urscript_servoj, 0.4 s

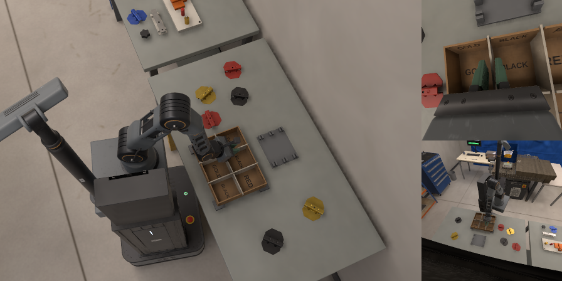R joints 99 27 144 154 40 5, 51 -396 58, 17 -73 -67, -97 -22 0, 16. Torso joints 533. Base. Camera -542 -162 1613, 38 -8 -92, -18 -98 2
servoj([1.7254, 0.4699, 2.5156, 2.6960, 0.7003, 0.0931])
rq_move(211)
set_torso([0.533])
set_base([0.000, 0.000, 0.0000])

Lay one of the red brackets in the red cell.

servoj([1.7167, 0.3355, 2.5172, 2.2951, 0.5818, 0.3065])
rq_move(186)
